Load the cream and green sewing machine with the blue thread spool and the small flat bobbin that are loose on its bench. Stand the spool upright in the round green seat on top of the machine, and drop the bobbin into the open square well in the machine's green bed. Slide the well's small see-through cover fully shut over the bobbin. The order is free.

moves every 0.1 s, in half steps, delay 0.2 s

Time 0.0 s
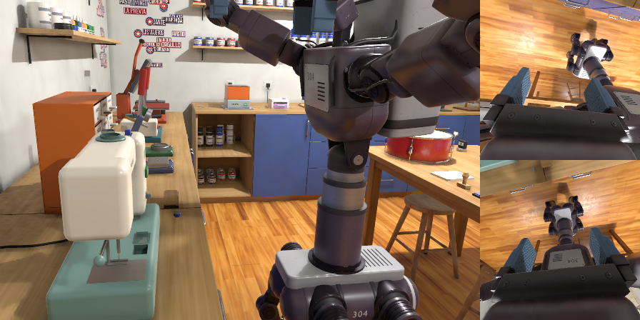C515 R483471544500600500483499598094e480458624 L532487438500600500483500599094e601482405

hold
L500506498500500502500
L500516498502502504500
L500536494504502510500
L500558490506504516500
L500578486511504522500
L498594486513506526500
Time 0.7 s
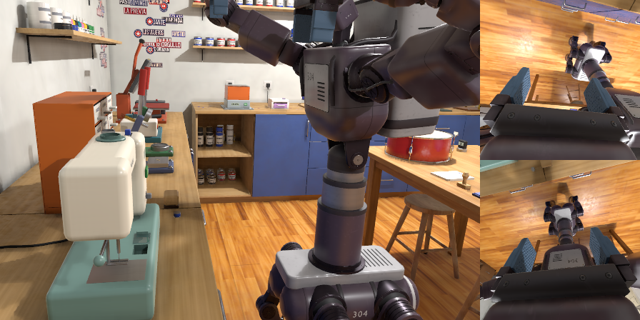C515 R483471545500600500483499598094e480458624 L532494437492600503485496599094e606489404

L494604490513506528500e560596504
L490608494511506528500e558590513
L484608502511504526500
L478606511509504524500
L471604521507502520500
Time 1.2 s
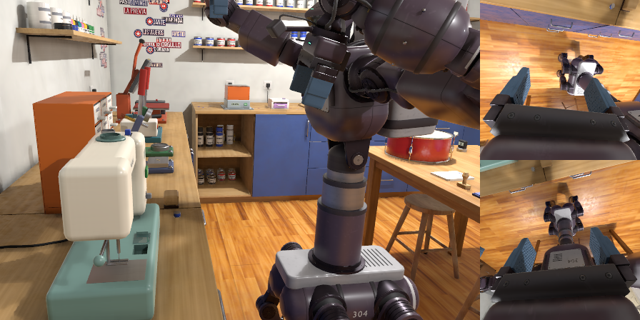C515 R483471544500600500483499598094e480458624 L529522435469594514493483598094e620513406

L465600529504500518500
L459594537502500514500
L453588545500498510500
L451576549500496506500
L453562549498496504500e435464478
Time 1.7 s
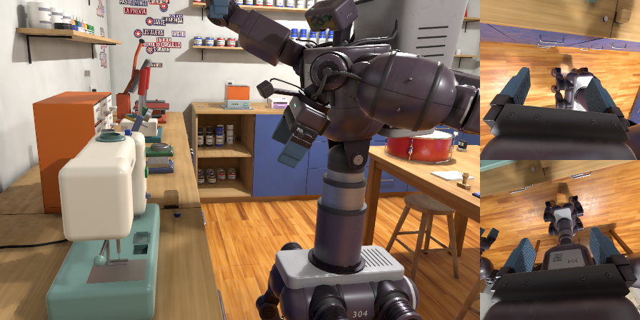C515 R483471544500600501483499598094e480458624 L519549443456588518497479598094e621522407

L457552547e429450476
L463542543496496500500e422466482
L465534537496496498500e426504488
L465528535496496498500e434554496
L463532539496494496500e432602508
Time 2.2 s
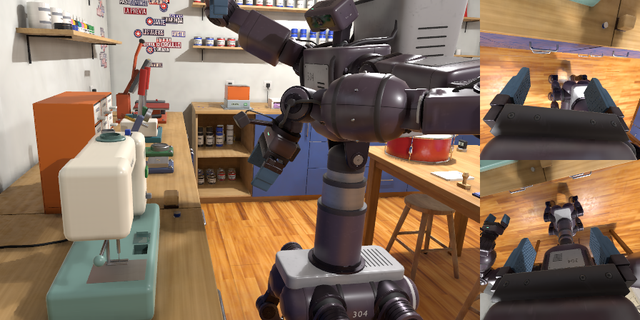C515 R483471545499600501483499598094e481458624 L508563456454588514494481598094e602516402

L455538551496494496500e417622522
L448542561494494494500e401612531
L442546568494494494500e389598541
L438548574494494494500e387588551
L438550576492492494500e392580561
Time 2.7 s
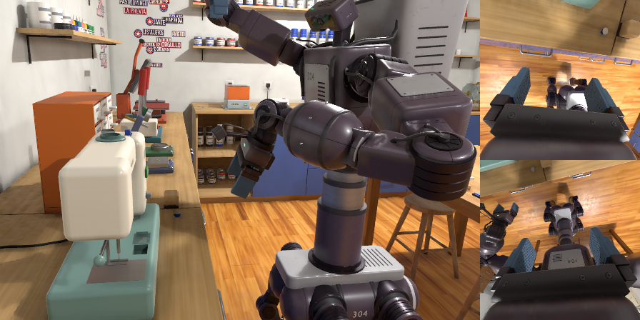C515 R483471544499600501483499598094e481458624 L495574470457590507488486598094e578545408

L438548576492492494500e398564567
L440550576494492494500e402546565
L438550574494494494500e408538566
L438548572492494494500
L444546569494492494500
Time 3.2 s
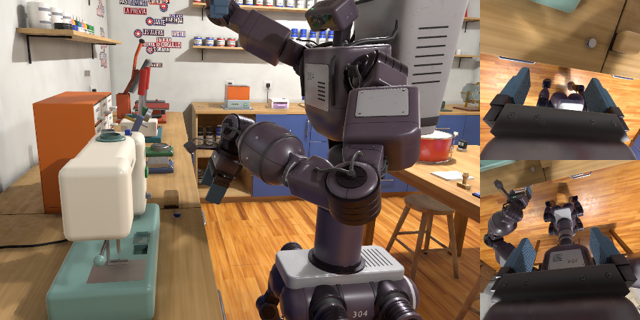C515 R483471544500600501483499598094e480458624 L478588490463593498480494598094e550561426

L454538559496494496500
L463532545496496498500
L473522529496498498500
L484514518498498498500
L492504510
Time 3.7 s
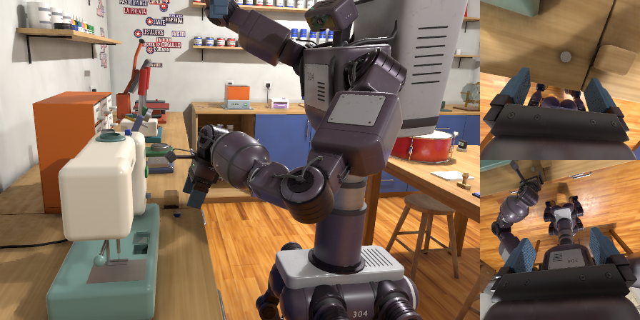C515 R483471544500600501483499598094e480458624 L466598504467594492475500597094e535568442

L498504506
L498502502
hold
hold
hold
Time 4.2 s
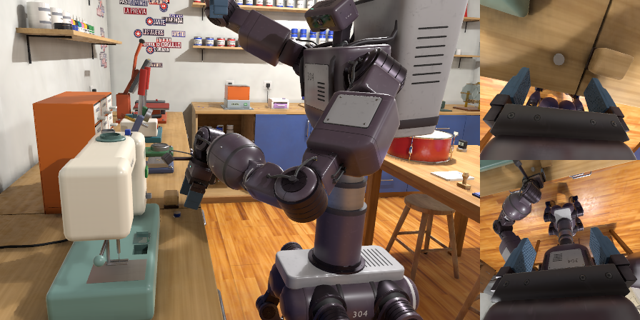C515 R483471544500600501483499598094e480458624 L465599506467594491475500597094e534568444

L496502498500500502460
L494504496498500504460
L492504496498500504460
L490504496498500506500
L488504496498500506500
L490504496498500506460
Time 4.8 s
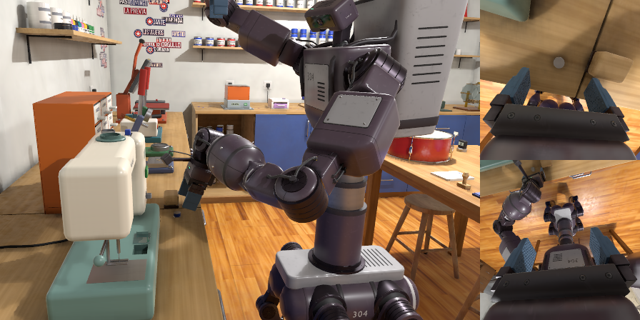C515 R483471544500600501483499598094e480458624 L463599505464593490475500597081e534568443

L490504496500500506469
L490504494500500506500
L490504494498500506500
L490504496498500506500
L490504498498500506500
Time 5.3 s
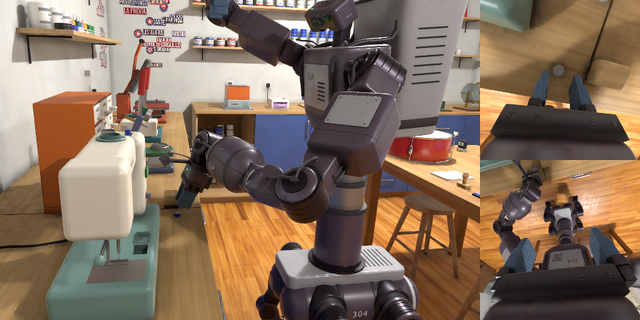C515 R483471544500600501483499598094e480458624 L460601504459590489475500597036e534568443

L490504496498500506500
L490504496498500506500
L490504496498500506500
L490504496498500506500
L488506496498500506500
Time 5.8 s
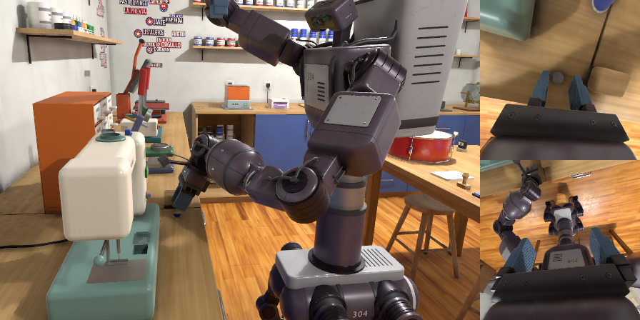C515 R483471544500600501483499598094e480458624 L457602503454588488475500597036e535569443

L488510496500500506500
L488512496500500506500
L490514496498500504500
L492516498
L496512498500500502500
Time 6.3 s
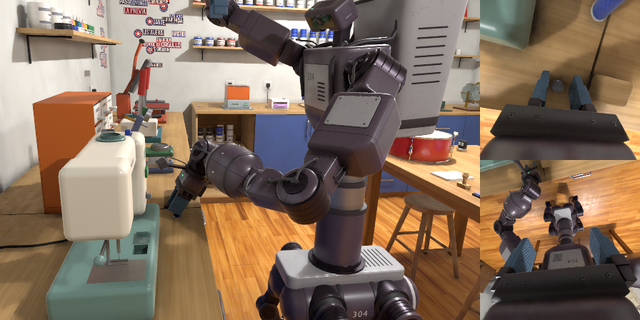C515 R483471544500600501483499598094e480458624 L454604502449585487475500597036e535569444

L498506498
L500502500
hold
L500502500500500500477
L500500500
Le496494496
hold
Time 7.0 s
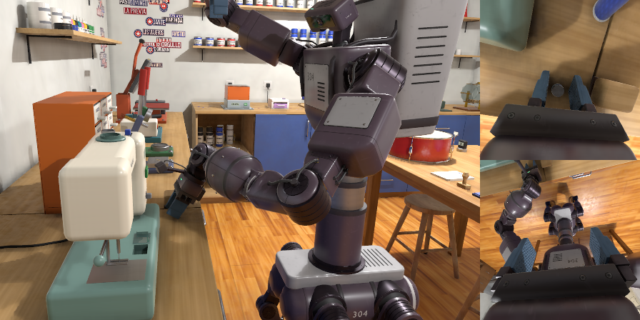C515 R483471544500600501483499598094e480458624 L454606502449585487475500597036e536570444

hold
hold
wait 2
L506492500
L512480500
L516466492
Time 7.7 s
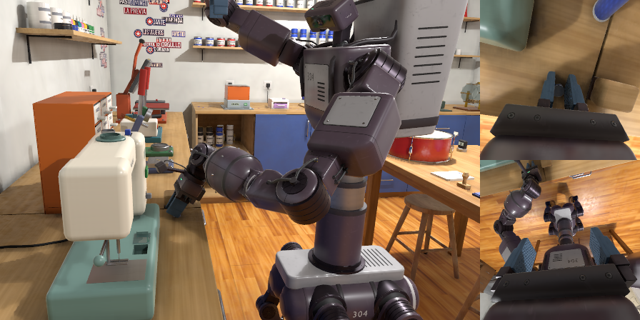C515 R483471544500600501483499598094e480458624 L454606502449585487475500597019e535569443

L515456480
L511454454500498500500
L504460430
L500460410500498498500e529458441
L497458400500498498500e532452437
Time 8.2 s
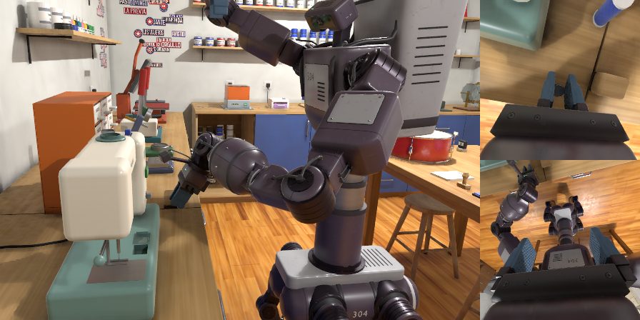C515 R483471545500600500483499598094e480458624 L457596495449585486474500597019e539564435

L497460396500498500500e536450439
L497466394500498500500
L495470390500496500500
L497476388
L499484388500498498500
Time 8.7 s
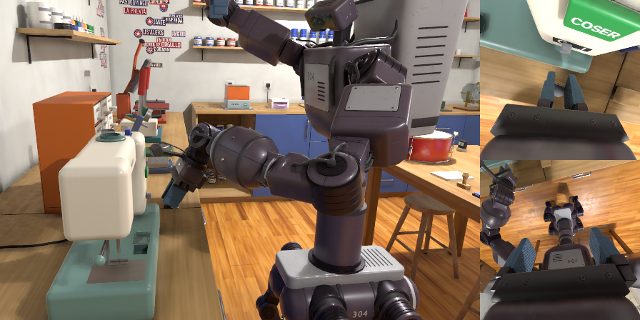C515 R483471544500600500483499598094e480458624 L457585467449585485472500596019e549551419

L497488388500498498500
L497494390500496500500
L497498396e533464473
L498502412500498500500
L498500430
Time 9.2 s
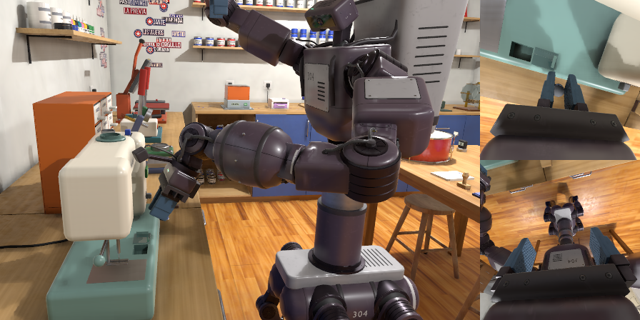C515 R483471544500600500483499598094e480458624 L456582437451586484469500595019e560541410

L499500454
L499500472
L500502486
L500500492
hold
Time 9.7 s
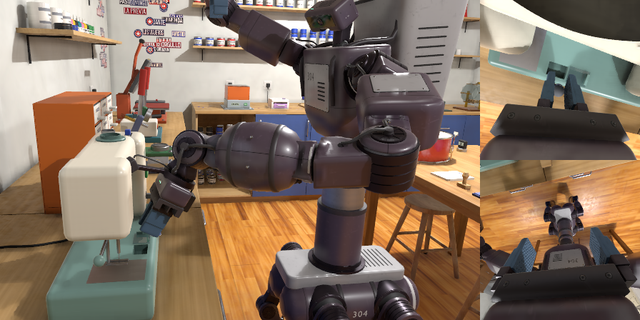C515 R483471544500600501483499598094e480458624 L456582423451586484469500595019e563538408

hold
hold
L496502498500498502500
L490506494498494504500
L482512490498492506500
L476516489496490508500
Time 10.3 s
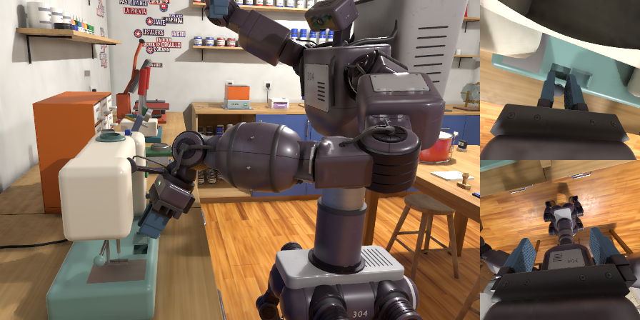C515 R483471544500600501483499598094e480458624 L456582422450585483468500595019e562539409

L476516489496490508500
L480516491496492508500
L486514494
L494512498
L496508500
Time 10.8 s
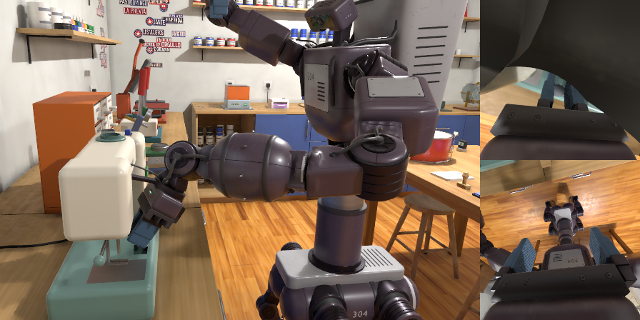C515 R483471544500600501483499598094e480458624 L450586419446581477460500592019e559544411

L498506498500498500515
L500502498500498500506
hold
hold
hold
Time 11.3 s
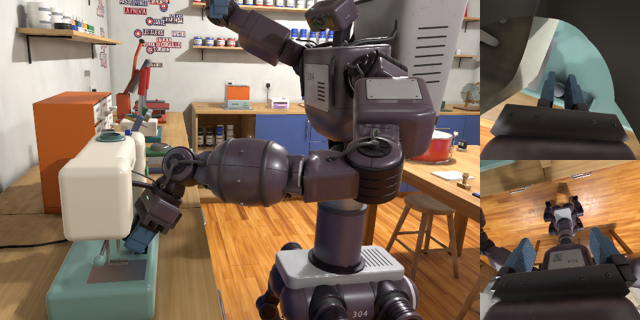C515 R483471544500600501483499598094e480458624 L449588419446581476460500591019e559545412

hold
L500500502500500500496
L504494504
L508488508500502500494
L511484520500504500500
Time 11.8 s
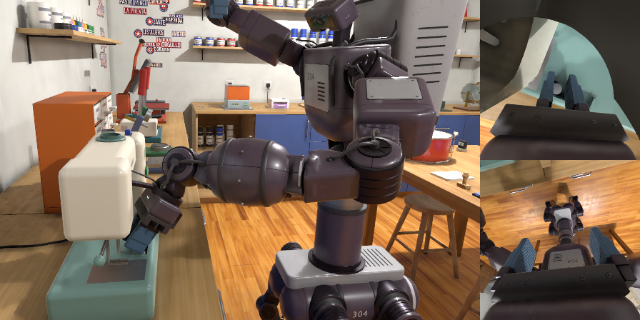C515 R483471544500600501483499598094e480458624 L449588419446581476460500591021e559544412

L507484536500508500500
L497488554502514498500
L490494568502520496497
L488498574500522496507
L488500570500520498500
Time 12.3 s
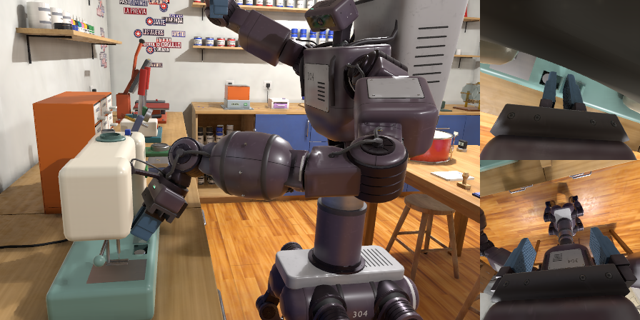C515 R483471544500600501483499598094e480458624 L450584428445582481467500594012e558544412

L485506554502516498500
L485512534502510498500
L486514514
L488512504500502500500
L492508500
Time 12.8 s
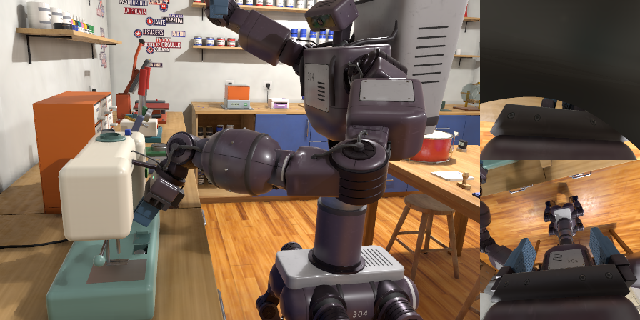C515 R483471544500600501483499598094e480458624 L447586443445583489481500598012e552547416

L496506500
hold
hold
hold
L502500492
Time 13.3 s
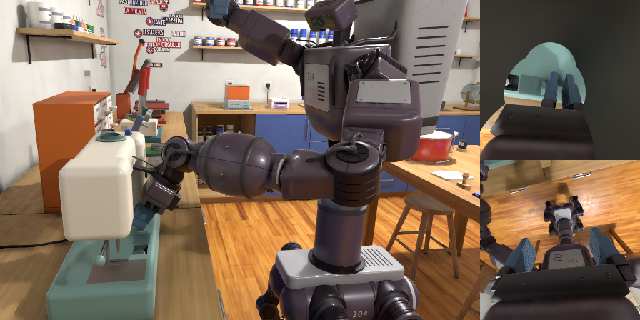C515 R483471544500600501483499598094e480458624 L445588443445583490482500598012e551548416

L504500482
L505502472e510486488
L505502466
L505502462
L507502464
L505500468
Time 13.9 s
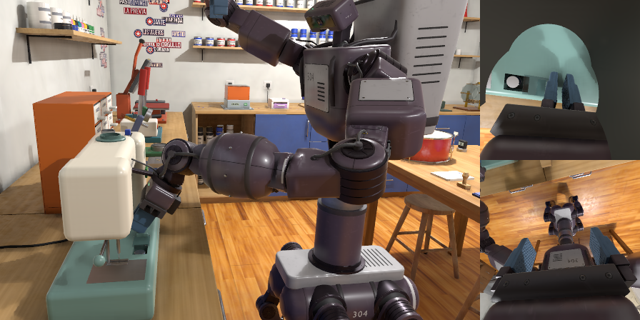C515 R483471544500600501483499598094e480458624 L446588436445583490482500598012e554545414

L505502476
L504502484
L502502490
L500500494
L500500494
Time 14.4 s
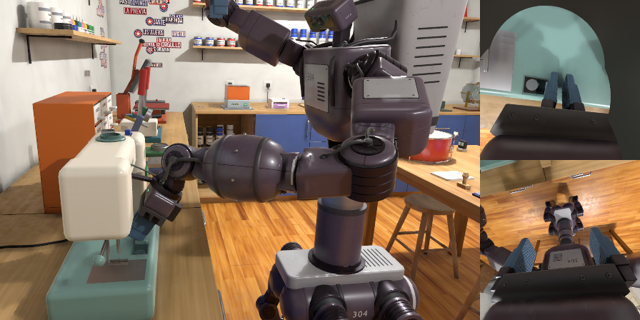C515 R483471544500600500483499598094e480458624 L447588430445583490482500598012e556544412

hold
hold
L506494500
L514488506498500500504
L529478521
L537472541500500498515
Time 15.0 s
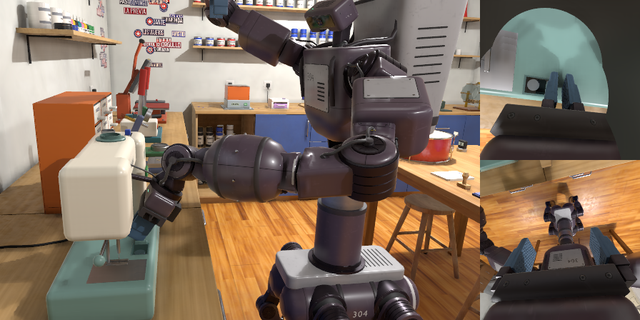C515 R483471544500600501483499598094e480458624 L448588430445583490482500598012e557543411

L538478565500502496500
L536488583502502496527
L538492595502502494500
L540488597500502494514
L539488599500504494500
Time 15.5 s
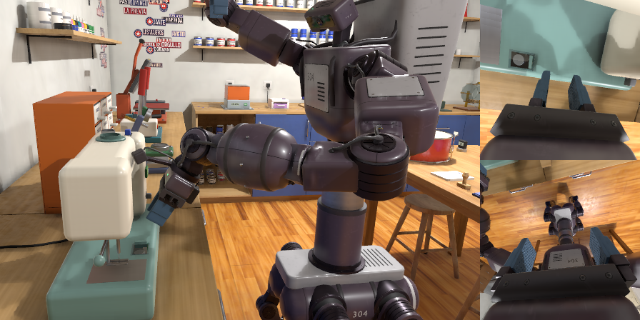C515 R483471544500600501483499598094e480458624 L458583446447584491483500598041e559544411

L539490601502504494514
L535492601502504494500e463520527
L527492603502502494513e451524533
L511498606500502492500
L495506604500504492508
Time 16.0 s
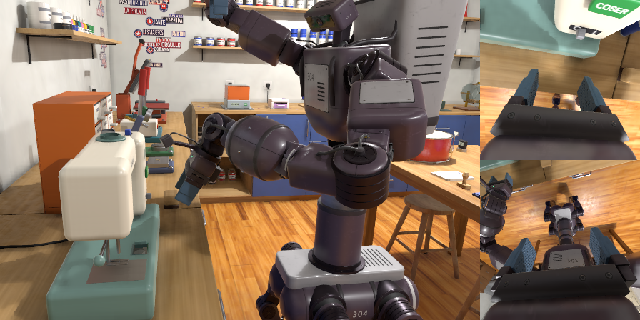C515 R483471544500600501483499598094e480458624 L468580473451587493485500599076e550550418

L470512597502504494500
L450518585502504494504
L432522572502504494500
L417526558
L413530542500502496500
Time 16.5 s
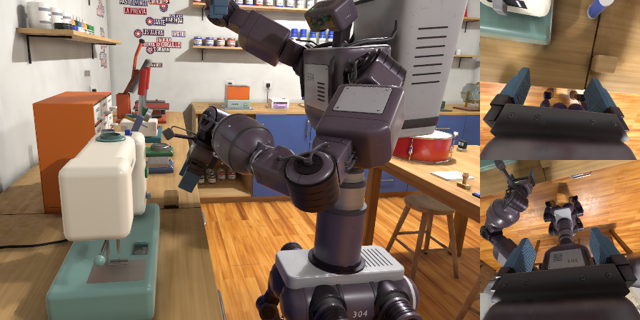C515 R483471544500600501483499598094e480458624 L461583499456590495488500599094e531558436

L415528530
L428522520e461490543
L444518513502500500500
L462512507
L478508505
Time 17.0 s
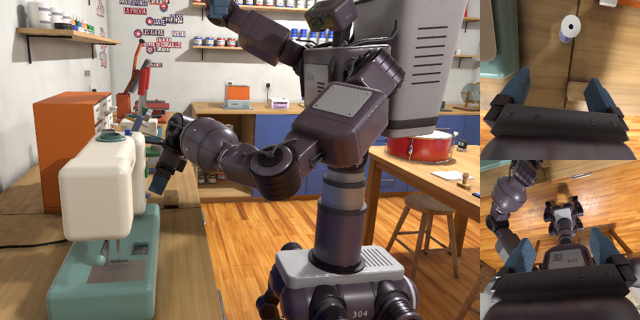C515 R483471545500600501483499598094e481458624 L440590508459591495489501599094e518557450

L488504500500500500500
L494502500
hold
L498500500
hold
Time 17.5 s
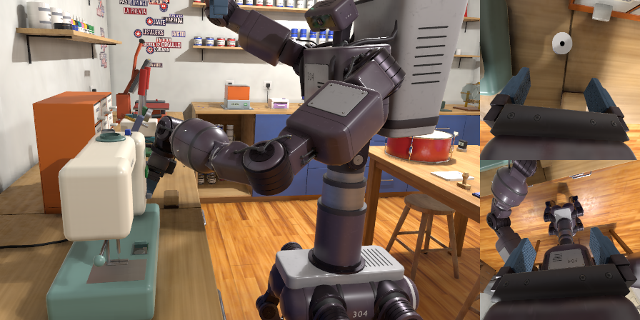C515 R483471544500600501483499598094e480458624 L435591509460591496489500599094e516557452

hold
hold
L492504498500502502460
L478510495500500506460
L460518489498500510460
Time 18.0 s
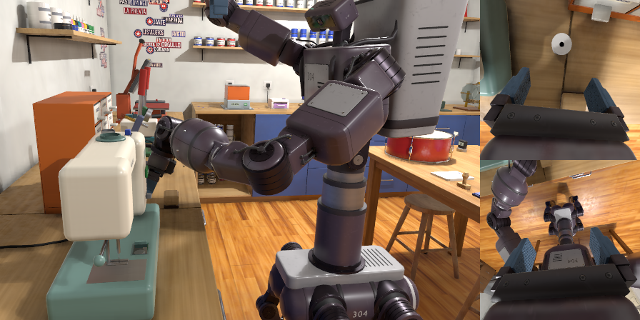C515 R483471544500600501483499598094e480458624 L434591509459591496490500599094e516557453

L446524487498500514500
L444528489498500512463
L452528491500500508500
L466522495
L480516497500500502500
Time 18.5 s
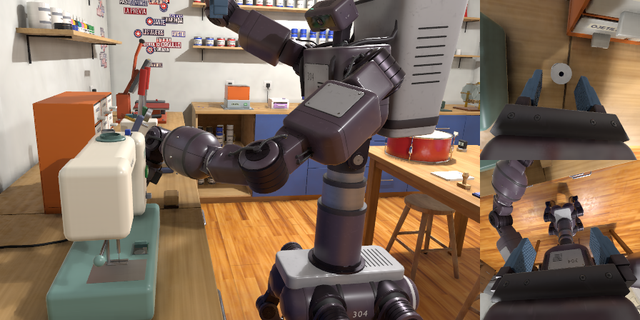C515 R483471544500600501483499598094e480458624 L421598506451587495490500599054e514557458

L488508498
L494504498
L498502500
hold
L500500500500500500474
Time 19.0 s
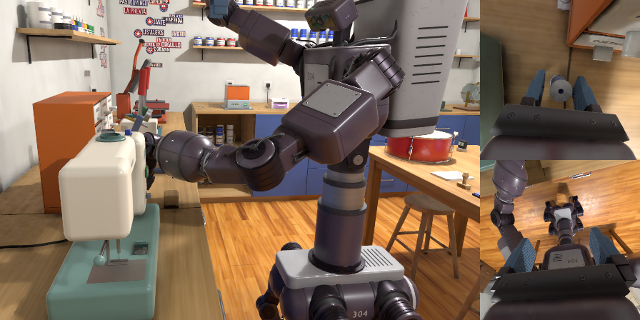C515 R483471544500600501483499598094e480458624 L418600506450587495490500599048e513557460

hold
hold
hold
hold
hold
hold
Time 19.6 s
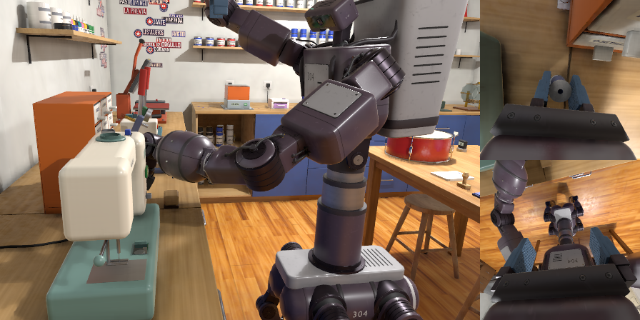C515 R483471544500600501483499598094e480458624 L418600506450587495490500599031e513557460

hold
L504492502
L512482502
L526468499
L542456495e515492460
L564452488500500502500e529494443
L582454480498500504500e542500435
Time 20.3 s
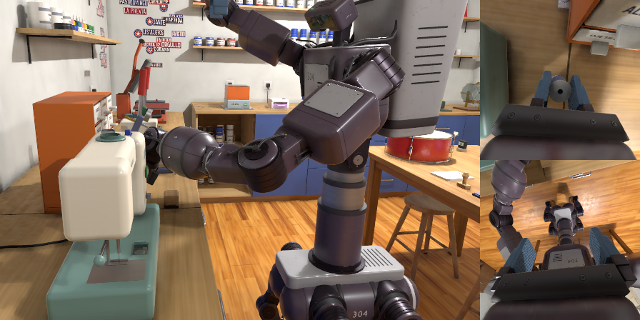C515 R483471544500600500483499598094e480458624 L424594506450586495490500599031e515556455

L591456476498500504500e550502433
L591452472500500504500e552498435
L583446464500500506500e552488435
L573440454500500506500
L559432444498500506500
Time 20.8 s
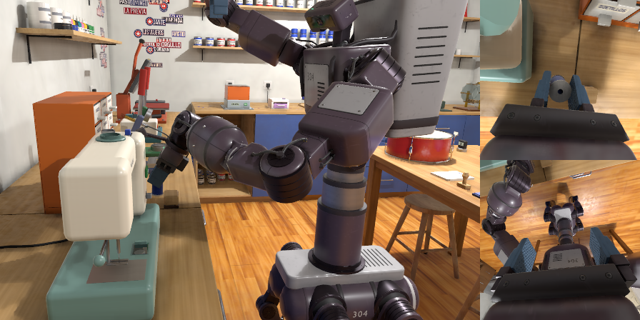C515 R483471544500600500483499598094e480458624 L447580499445584495490500599031e528555437

L544428437498500508500
L532424433500500508500
L526422429500500508500
L522420429498500510500
L520420429498498510500
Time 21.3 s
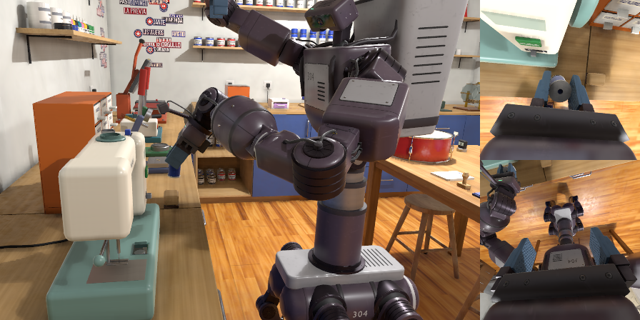C515 R483471544500600500483499598094e480458624 L459560482439579494490500600031e540545421

L514420428498498508500e547438451
L506422426498500508500
L486426428500500508500
L466430429500500508500
L446438431498500508500
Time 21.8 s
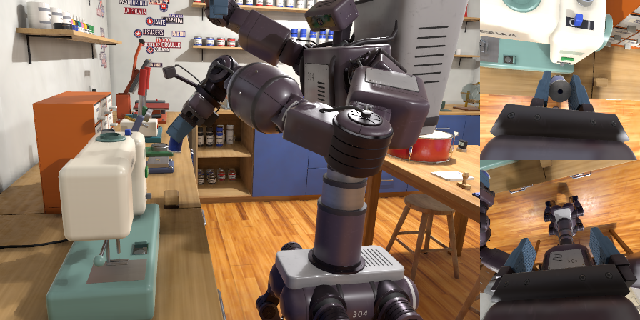C515 R483471544500600501483499598094e480458624 L461539463433574493490500599031e552530409

L432446438498500508500
L429458446500500506500
L431468454500500504500
L437486468
L448502483
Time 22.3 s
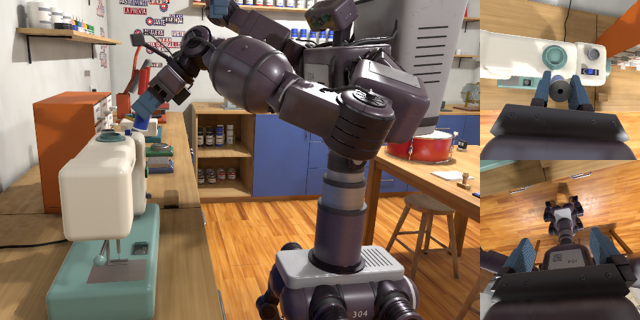C515 R483471544500600501483499598094e480458624 L444526447429570493490500600031e547524410

L464510493500500502500
L478508497
L488506500
L494504500
L496502500
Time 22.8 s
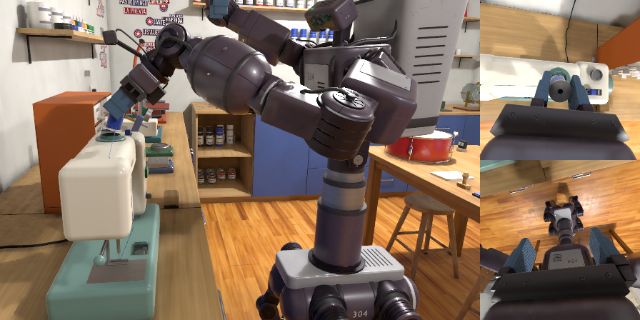C515 R483471544500600501483499598094e480458624 L435527444429570493490499600031e541525413

hold
hold
hold
L494502502
L488504504
L488508504
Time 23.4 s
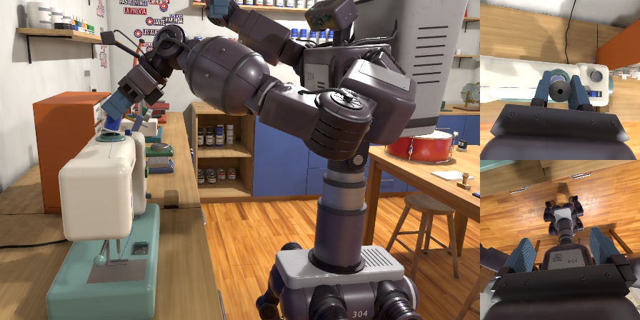C515 R483471544500600501483499598094e480458624 L434527444429570493490500600031e541526413

L494510500
L498510498
L502510498
L504510500
L506508500
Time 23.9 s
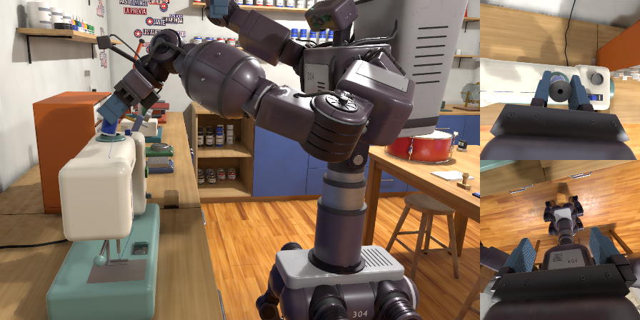C515 R483471544500600501483499598094e480458624 L433530444429570493490499600031e540527414

L506506502500500498500
L504506502500500492500
L498508500501500480500
L492508498503500468500
L486508498503500464500
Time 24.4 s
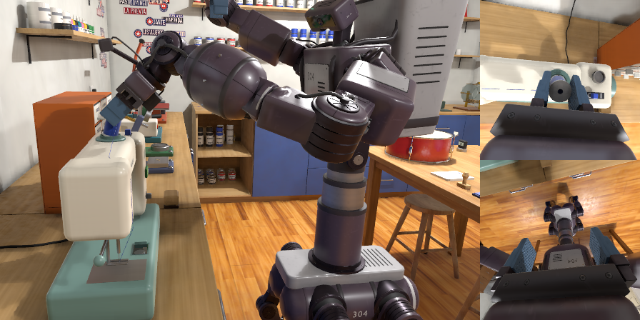C515 R483471544500600501483499598094e480458624 L433530445433574493490500599031e538526414

L486508498503500466500
L490504500501500478500
hold
hold
L498500500
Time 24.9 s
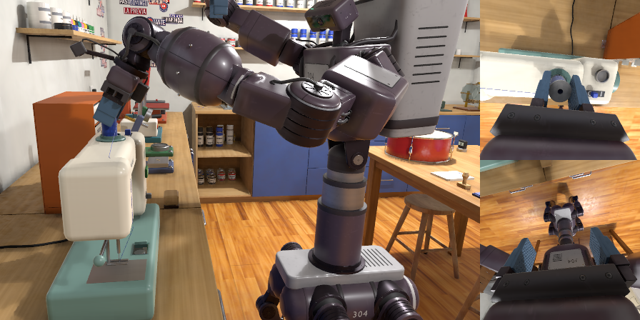C515 R483471544500600501483499598094e480458624 L431532444452588495490500599031e529522419

L498500500500500502523
hold
hold
hold
hold
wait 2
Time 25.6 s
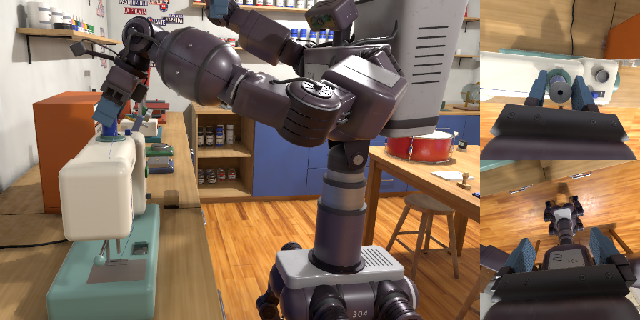C515 R483471544500600501483499598094e480458624 L431532444452587495489500599054e529522419

L506494502
L514488502
L530478503
L546470505500500500518
L560466508e537480473
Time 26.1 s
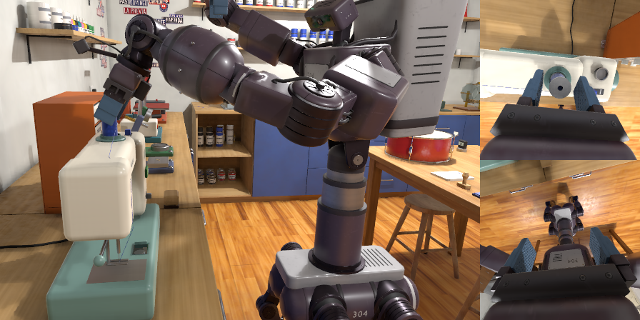C515 R483471544500600501483499598094e480458624 L434529445451587495490500599054e531521418

L566470512500500500533
L560478510
L548490511502500498534
L532494507
L520496505500500498507
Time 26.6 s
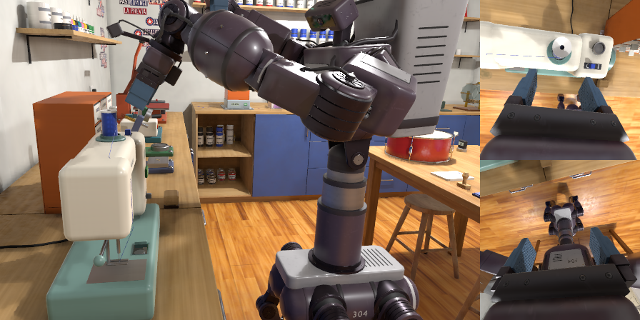C515 R483471544500600500483499598094e480458624 L450522448451587495489500599087e541517411

L510498502
L506500502
hold
hold
hold
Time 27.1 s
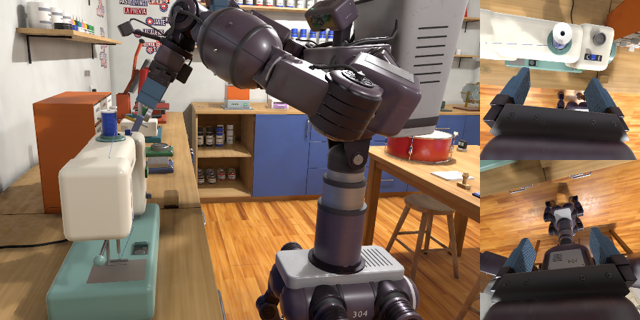C515 R483471544500600501483499598094e480458624 L453522448452588495489500599094e543517410

hold
hold
hold
hold
hold
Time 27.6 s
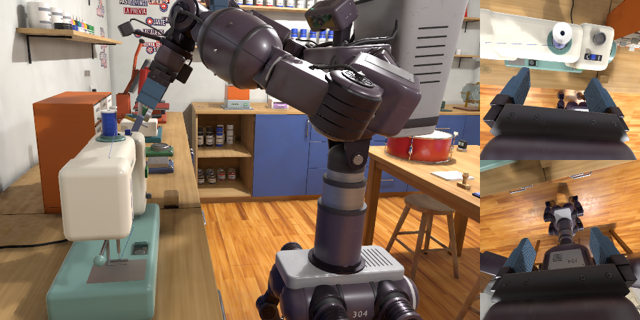C515 R483471544500600501483499598094e480458624 L453522448452588495489500599094e543517410

hold
hold
